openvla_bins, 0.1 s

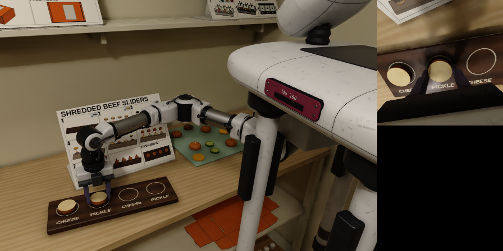R -305 243 943, -2 90 43, 90 -17 40, 54. Base. Camera 673, 2 -90 -43

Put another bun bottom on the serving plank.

128 128 128 128 128 128 161 128 128 128
